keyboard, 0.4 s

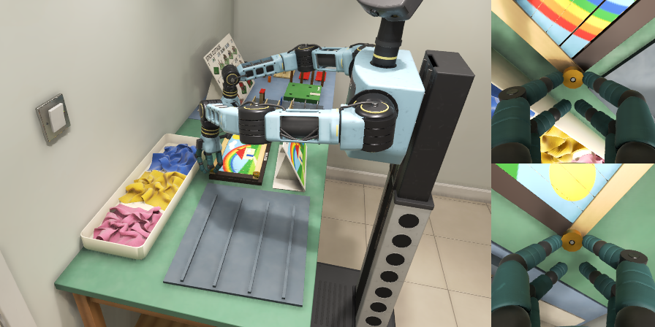R -53 749 1420, -4 100 7, -87 0 -49, 20, tips 19 -19 131, 19 17 131, -19 15 130, -19 -15 130. L -112 749 1083, -7 100 -6, 60 0 -80, 19, tips 18 17 131, 19 -18 131, -19 -10 128, -19 9 128. Base. Camera 798, 1 56 83, 100 -2 0

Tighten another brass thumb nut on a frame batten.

R> w1 z7 thumb 0 -8 1 index 1 7 1 middle 0 2 0 ring 0 -2 0 L> z7 thumb 0 9 1 index 0 -14 2 middle 0 -5 0 ring 0 5 0
